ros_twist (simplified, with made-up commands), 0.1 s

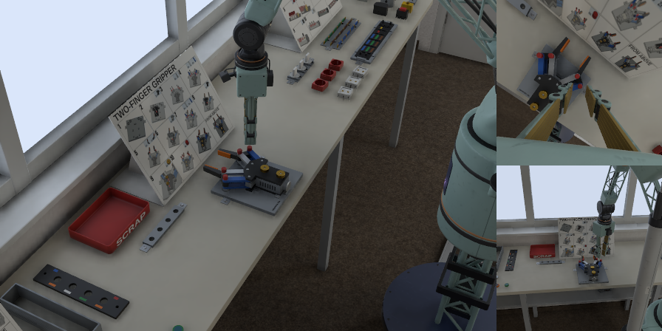R 698 177 921, 1 1 -100, 49 -87 0, 36. Base. Camera -1 1554 2105, 35 -68 -65, -89 -46 0

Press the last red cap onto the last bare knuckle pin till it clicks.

twist: {linear: {x: -0.077, y: 0.102, z: 0.150}, angular: {x: 0.00, y: 0.00, z: 0.00}}
gripper: {position: 0.069}
cmd_vel: {linear: {x: 0.000, y: 0.000}, angular: {z: 0.00}}
